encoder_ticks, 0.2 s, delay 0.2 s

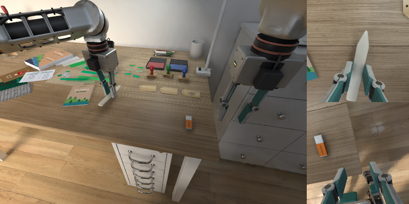R joints 143 33 -95 106 -107 112 -144, 584 -149 129, 0 0 -100, 0 -100 0, 46. L joints 131 41 -95 88 135 -113 72, 697 281 55, 0 0 -100, -21 -98 0, 21. Torso joints 95. Camera 291 16 415, 72 14 -68, 19 -98 0
3678,2423,971,3254,831,3327,410,46,3543,2516,972,3053,3581,760,2869,21,95

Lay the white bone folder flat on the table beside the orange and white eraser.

3678,2423,971,3254,831,3327,410,46,3518,2455,1013,3087,3579,746,2736,10,95
